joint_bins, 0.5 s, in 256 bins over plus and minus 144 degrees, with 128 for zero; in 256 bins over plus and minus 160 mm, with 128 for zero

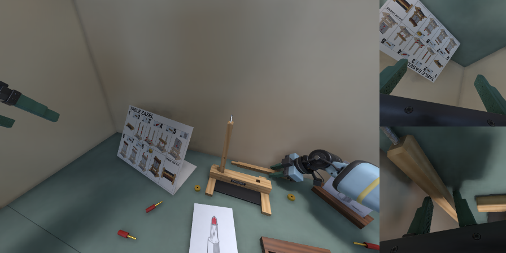R joints 88 53 -64 64 -82 52 114, 664 -403 25, 45 40 -80, -84 49 -23, 33. L joints 108 64 -29 115 86 -107 44, 486 362 406, 57 -14 -81, 4 99 -15, 110. Torso joints 362. Base. Camera 220 0 546, 86 0 -52, 0 -100 0

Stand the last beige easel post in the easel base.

129 127 128 125 132 136 130 78 128 128 128 128 128 128 128 255 128 128 128 128
